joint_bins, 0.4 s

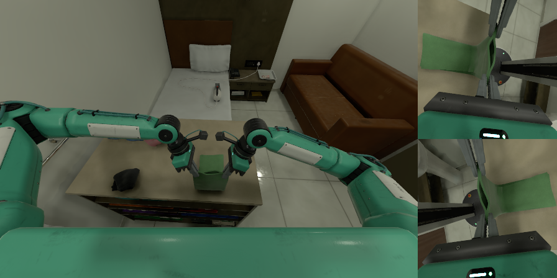R joints 53 39 -64 130 83 -87 -1, 369 -62 1012, -20 38 -90, 97 -6 -24, 5. L joints 86 40 -100 126 98 -62 -8, 375 50 1013, -26 -36 -90, -97 6 25, 5. Torso joints 720. Base. Head 0 50. Camera 132 0 1506, 64 0 -77, 0 -100 0

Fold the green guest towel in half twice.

129 120 126 87 143 122 101 0 120 115 128 86 152 114 97 0 126 128 128 128 128 128
